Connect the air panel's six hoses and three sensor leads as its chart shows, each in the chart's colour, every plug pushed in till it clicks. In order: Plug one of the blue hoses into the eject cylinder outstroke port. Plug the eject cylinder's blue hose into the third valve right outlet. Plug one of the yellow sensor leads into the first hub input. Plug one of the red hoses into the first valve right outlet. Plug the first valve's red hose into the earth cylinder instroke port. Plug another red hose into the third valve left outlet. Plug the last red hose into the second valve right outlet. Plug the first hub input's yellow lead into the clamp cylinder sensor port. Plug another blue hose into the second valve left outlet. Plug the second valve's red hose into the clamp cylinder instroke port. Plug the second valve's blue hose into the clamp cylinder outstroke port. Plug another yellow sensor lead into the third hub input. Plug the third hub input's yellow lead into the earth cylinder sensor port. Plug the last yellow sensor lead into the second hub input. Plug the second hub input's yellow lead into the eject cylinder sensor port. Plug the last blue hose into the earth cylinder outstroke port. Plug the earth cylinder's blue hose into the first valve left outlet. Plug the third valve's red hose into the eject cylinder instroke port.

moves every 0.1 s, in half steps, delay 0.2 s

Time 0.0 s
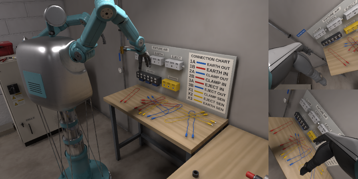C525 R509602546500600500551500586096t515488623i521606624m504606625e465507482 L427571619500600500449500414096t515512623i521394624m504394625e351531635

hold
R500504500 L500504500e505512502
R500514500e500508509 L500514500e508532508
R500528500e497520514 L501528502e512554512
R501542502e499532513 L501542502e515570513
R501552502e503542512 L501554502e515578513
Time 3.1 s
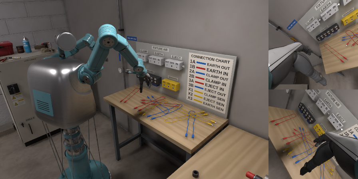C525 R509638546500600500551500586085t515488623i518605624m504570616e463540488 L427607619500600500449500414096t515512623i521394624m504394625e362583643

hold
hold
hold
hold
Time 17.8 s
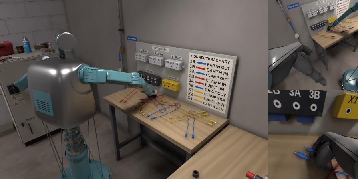C525 R527704641484582555596500528001t518534606i519556608m506544567e490625552 L332646646524591465417500444096t515512623i521394624m504394625e262637601

R502488495503500503500i502490495m500501497
R504478489508500503500t501507497i502493496
R504466483512500503500t501505498i501495497
R501460473518502505500
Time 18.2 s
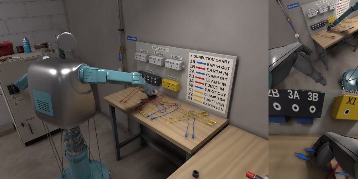C525 R527702641483580557596500528001t517534606i519556608m506545563e492624549 L332646646524591465417500444096t515512623i521394624m504394625e262637601

R495454463522506506500
R489450455523512507500i501494497
R485442452522518506500t500507497i501493496
R485436450522524506500i502492496e509510411
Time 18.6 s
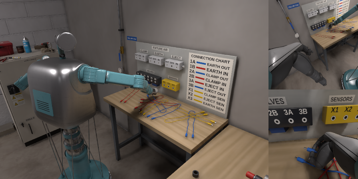C525 R526692634483571569597500524002t518534606i518556608m506545563e497624533 L332646646524591465417500444096t515512623i521394624m504394625e262637601

R485430452519528503500t501509496i502491495
R493424455517532504500t502510495i502490494
R501416462516534502500i502489494
R510412467516536502500
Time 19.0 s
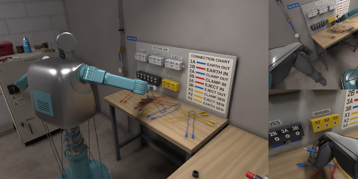C525 R524677624496560580600501504001t517534606i519556608m506545563e499624517 L332646646524591465417500444096t515512623i521394624m504394625e262637600

R514410472515536500500e506476484
R519408474515536500500t502511494e506476493
R520406476514536498500e506478499
R520408476514536498500e505482507
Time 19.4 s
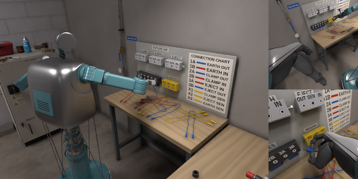C525 R528657618518550584598502478000t516534607i526553607m506545563e500619513 L332646646524591465417500444096t515512623i521394624m504394625e262637600

R520408476514536496500t504511494
R521406478514536496500
R524410485514536496500
R529416492513536494500t505511494i494491494
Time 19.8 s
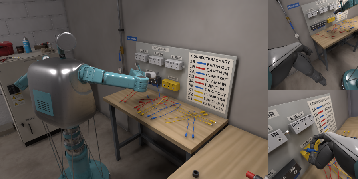C525 R533637612541541582589503454000t516534607i526554607m506545563e501616514 L332646646524591465417500444096t515512623i521394624m504394625e262637600

R538424501512534493500e496510552
R541436508508532494500e493518558
R543454514504528500500t506510494i494492494
R538468518498522505500
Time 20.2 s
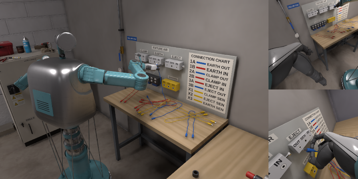C525 R541621611561532572575504434000t516534607i526554608m506545563e501617524 L332646646524591465417500444096t515512623i521394624m504394625e262637600

R530484518491516510500t504507496i496494496
R521498513486510517500t501505497i501496498
R512508508480504524500
R506514504477500527500t500505498
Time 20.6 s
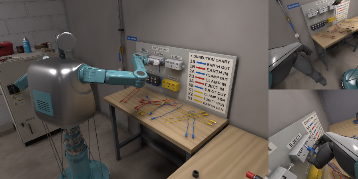C525 R548617614567541562566506425001t520534606i519556608m506545563e499615535 L332646646524591465417500444096t515512623i521394624m504394625e262637600

R503516503476498530500
R505518502474498531500
R506518504475498528500e496472530
R503516503478498525500e496472530
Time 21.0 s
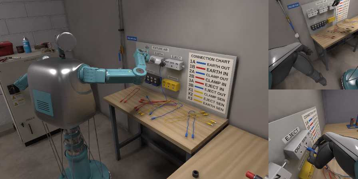C525 R549621615555564553565507424001t519534606i519556608m506545563e498612540 L332646646524591465417500444096t515512623i521394624m504394625e262637600

R503514501482500523500i501494497e493480525
R503512501486500519500t500505498i500495498
R501508502490500513500
R501504502494500507500
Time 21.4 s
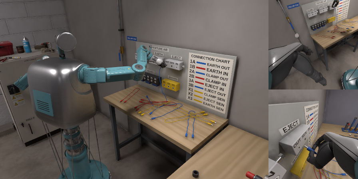C525 R549625615543579544564507424001t519534606i519556608m506545563e497608546 L332646646524591465417500444096t515512623i521394624m504394625e262637601

hold
R500500500498500501500
hold
hold
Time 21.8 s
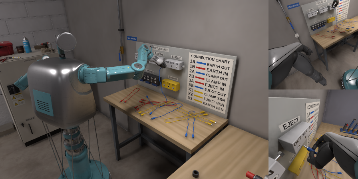C525 R549626615540582542564507424001t519534606i518556609m506545563e497607547 L332646646524591465417500444096t515512623i521394624m504394625e262637601

hold
R509504505498496501500
R515508509497492503500
R516508512495492504500
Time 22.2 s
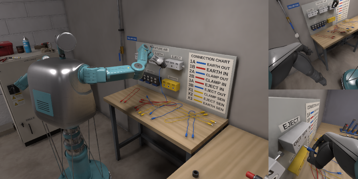C525 R550626615539582541565507424001t519534606i518556609m506545563e496607548 L332646646524591465417500444096t515512623i521394624m504394625e262637601

R514506511495494504500
R511502510
R510500509
R508496508499500503500
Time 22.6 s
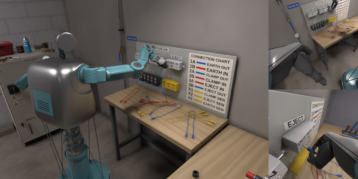C525 R553627617535584540568507427001t519534606i518556609m506545563e495606551 L332646646524591465417500444096t515512623i521394624m504394625e262637601

R504494505495498504500
R503490501492498508500
R503488501491500508500
R503490503492500508500t500506497i501494496
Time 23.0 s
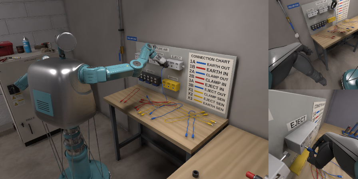C525 R554626618532587538568507427001t519534606i518556609m506545563e494603554 L332646646524591465417500444096t515512623i521394624m504394625e262637601

R504494505t500507497i502493496
R503498503499500503500t500508496i502492495
Rt501509496i502491495
Rt501510495i501490494
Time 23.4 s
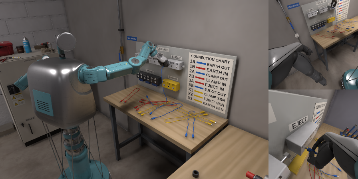C525 R554625618529589535568507427001t518534606i519556609m506545563e492600557 L332646646524591465417500444096t515512623i521394624m504394625e262637601

hold
hold
R499500503t502511494i503489493
R500500504t503519489i504482487m500500501
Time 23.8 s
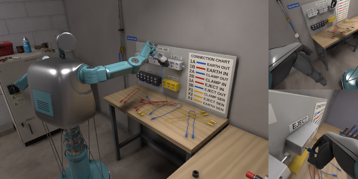C525 R554625618528589535568507427001t517534606i518556609m506545563e492600557 L332646646524591465417500444096t515512623i521394624m504394625e262637601

Rt503524484i504476481
Ri500476479
R497500508t505524484i504474478m500500499
R502500505t505522486i505476481
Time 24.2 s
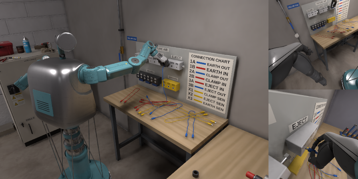C525 R554625619528589535568507427000t516536606i519557609m506545564e492600558 L332646646524591465417500444096t515512623i521394624m504394625e262637601

R506500508t506524484i506475479
R507502510
R507502512
R507502512
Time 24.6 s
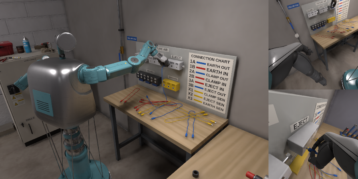C525 R555625620528589535568507427000t516536606i518557609m506545563e490599559 L332646646524591465417500444096t515512623i521394624m504394625e262637601

R508498514
R511500515
R512500517
R512500517t505524483i506475480
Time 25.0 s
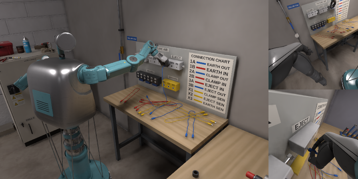C525 R556625620528590535567507426000t516536606i518557609m506545563e489598562 L332646645524591465417500444096t515512623i521394624m504394625e262637601

R508502514
hold
hold
R503500507
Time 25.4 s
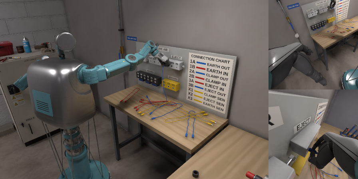C525 R557625621528589535567507426000t516536606i518557609m506545563e487597564 L332646645524591465417500444096t515512623i521394624m504394625e262637601

R502500504
R499498498
R498498495
R496498495
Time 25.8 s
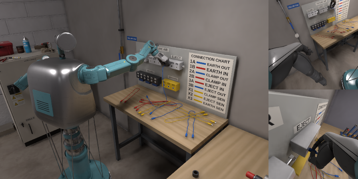C525 R557625621529589535568507427000t516536606i518557609m506545563e489598562 L332646646524591465417500443096t515512623i521394624m504394625e262637601

hold
hold
R500498500t503519488i505480486
R501500502t501507496i502492496
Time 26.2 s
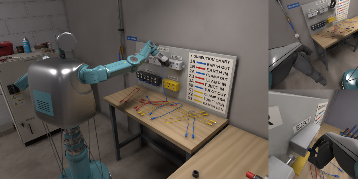C525 R557625621528589535568507427000t517536607i518557610m506545563e489598561 L332646646524591465417500443096t515512623i521394624m504394625e262637601

Rt500499500i500501500
hold
Rt500498500i499502500
Rt500497500i500502500
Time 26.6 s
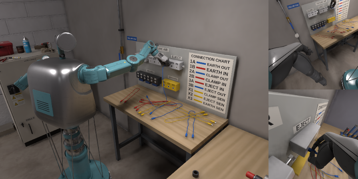C525 R557625621528589535568507427002t517535607i518558610m506545563e489598562 L332646646524591465417500444096t515512623i521394624m504394625e262637601

Rt500494501i499507499m500500502
Rt500495500i499506498m500499506
Rt501499500i500503499
R499498498i500500499m500500506
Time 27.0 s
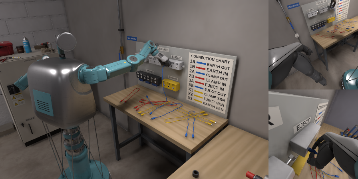C525 R557625621528589535568507427010t517529607i518564609m506544565e489598562 L332646646524591465417500444096t515512623i521394624m504394625e262637601

R498494496m500500506
R496490495
R490484493m500500502
R484478489500498500500m500500502
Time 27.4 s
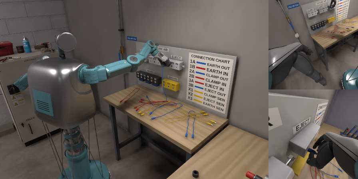C525 R556624620528589535568507427008t518530607i518564608m506544573e490598561 L332646646524591465417500444096t515512623i521394624m504394625e262637601

R477472482502494499500
R465470476502490499500
R451470469499486498500i500499500e532508438
R439478466499480498500
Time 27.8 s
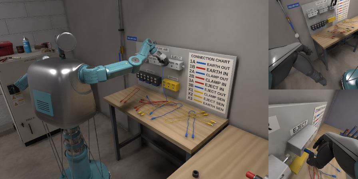C525 R551618617528589537571507430008t518531607i518564608m506543574e494600554 L332646646524591465417500444096t515512623i521394624m504394625e262637601

R430490465501474497500
R426508465501470497500
R423528468502468499500
R423548475502468499500
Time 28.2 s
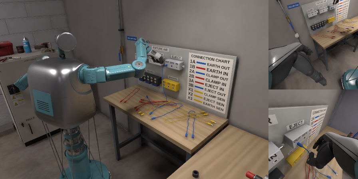C525 R537616610524588542582505443008t518531607i518563608m506543574e500604539 L332646646524591465417500444096t515512623i521394624m504394625e262637601

R425564483502466499500
R425574487504466498500e504528435
R425578487504466498500
R426580486504468498500
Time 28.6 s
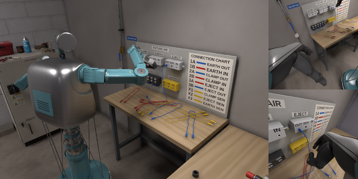C525 R521628606515586548593504464008t518531607i518563608m506543574e502611525 L332646646524591465417500444096t515512623i521394624m504394625e262637601

R426580486502468499500
R427578488502466499500
R430578489504466498500
R438580492504468498500
